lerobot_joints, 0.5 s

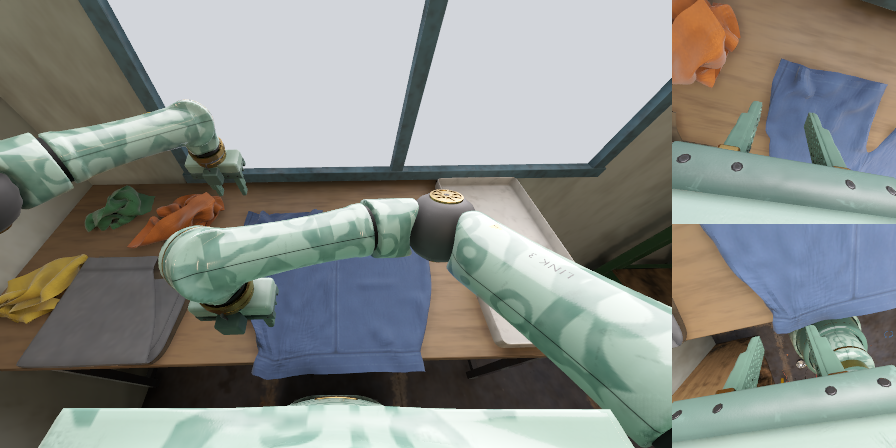R joints 73 -14 -92 94 108 -117 145, 265 147 956, 0 0 -100, 3 -100 0, 49. L joints 86 38 -93 74 104 -86 64, 592 270 956, 17 0 -99, 3 -100 0, 50. Torso joints 379. Base. Head 0 52. Camera 126 0 1409, 62 0 -79, 0 -100 0
{"right_j1.pos": 73.5, "right_j2.pos": -14.4, "right_j3.pos": -91.9, "right_j4.pos": 93.7, "right_j5.pos": 108.2, "right_j6.pos": -116.5, "right_j7.pos": 144.8, "right_grip.pos": 45, "left_j1.pos": 85.6, "left_j2.pos": 38.2, "left_j3.pos": -92.6, "left_j4.pos": 73.5, "left_j5.pos": 103.9, "left_j6.pos": -85.7, "left_j7.pos": 64.1, "left_grip.pos": 46, "t1.pos": 379.4, "forward.pos": 0.0, "left.pos": 0.0, "turn_left.pos": 0.0, "pan.pos": 0.1, "tilt.pos": 51.9}

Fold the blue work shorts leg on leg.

{"right_j1.pos": 88.0, "right_j2.pos": -16.4, "right_j3.pos": -101.4, "right_j4.pos": 95.0, "right_j5.pos": 110.8, "right_j6.pos": -98.6, "right_j7.pos": 141.3, "right_grip.pos": 45, "left_j1.pos": 82.1, "left_j2.pos": 40.3, "left_j3.pos": -84.0, "left_j4.pos": 78.0, "left_j5.pos": 100.1, "left_j6.pos": -90.9, "left_j7.pos": 67.5, "left_grip.pos": 46, "t1.pos": 328.2, "forward.pos": -0.1, "left.pos": 0.0, "turn_left.pos": 0.0, "pan.pos": 0.2, "tilt.pos": 51.9}
